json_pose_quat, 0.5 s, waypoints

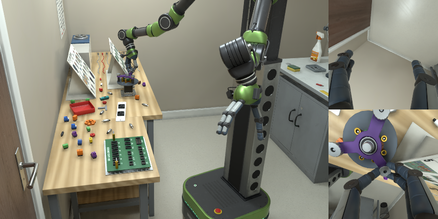R 392 -631 949, 2 -6 -100, 29 -95 6, 8, tips 0 -12 144, 12 15 147, -12 11 145. L 531 685 1182, 33 34 -88, -94 6 -33, 126, tips 0 75 145, 12 -74 147, -12 -74 147. Base. Camera 1101 1328 1654, -40 -81 -43, -90 44 1
{"right": {"position": [0.392, -0.631, 0.949], "rotation": [0.032, 0.988, 0.148, 0.007], "gripper": 0.008, "thumb": [0.000, -0.012, 0.144], "index": [0.012, 0.015, 0.147], "middle": [-0.012, 0.011, 0.145]}, "left": {"position": [0.531, 0.685, 1.182], "rotation": [0.248, -0.684, 0.686, 0.004], "gripper": 0.126, "thumb": [0.000, 0.075, 0.145], "index": [0.012, -0.074, 0.147], "middle": [-0.012, -0.074, 0.147]}, "base": [0.000, 0.000, 0.000]}

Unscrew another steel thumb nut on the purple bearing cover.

{"right": {"position": [0.393, -0.632, 0.948], "rotation": [0.031, 0.920, 0.390, 0.014], "gripper": 0.000, "thumb": [0.000, -0.006, 0.141], "index": [0.012, 0.007, 0.144], "middle": [-0.012, 0.007, 0.144]}, "left": {"position": [0.532, 0.685, 1.182], "rotation": [0.247, -0.685, 0.686, 0.004]}}
